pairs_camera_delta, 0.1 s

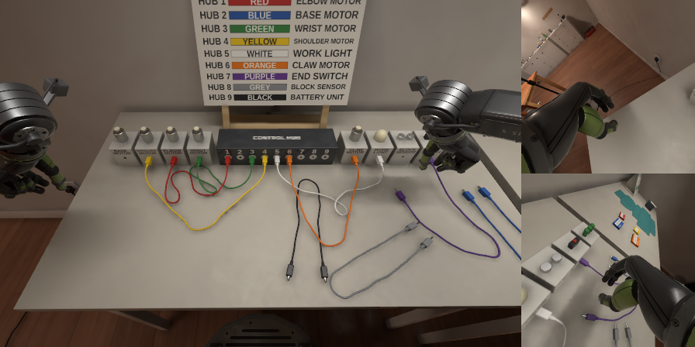R 413 -21 589, 0 59 81, 100 -6 4, 22, tips 15 28 125, 23 65 126, 6 65 126, -10 40 66, -21 39 59. L -427 24 495, 1 59 81, 100 1 -1, 23, tips 15 -28 124, 23 -65 125, 6 -66 125, -10 -40 66, -22 -40 59. Base. Head 0 52. Camera 549, 0 -62 -79

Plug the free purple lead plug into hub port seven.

R: position x=-26 y=+30 z=-8 rotation rx=-0.6 ry=-3.8 rz=-4.6 grip=+1 thumb thumb_x=+0 thumb_y=+0 thumb_z=+0 index index_x=+0 index_y=+0 index_z=+0 middle middle_x=+0 middle_y=+0 middle_z=-1 ring ring_x=+0 ring_y=+0 ring_z=+0 little little_x=+0 little_y=+0 little_z=+0 | L: position x=+0 y=+0 z=+0 grip=-1 thumb thumb_x=+0 thumb_y=+1 thumb_z=+0 index index_x=+0 index_y=+0 index_z=+0 middle middle_x=+0 middle_y=+0 middle_z=+0 little little_x=+0 little_y=+0 little_z=+0 | base forward=+0 left=+0 turn_left=+0.0
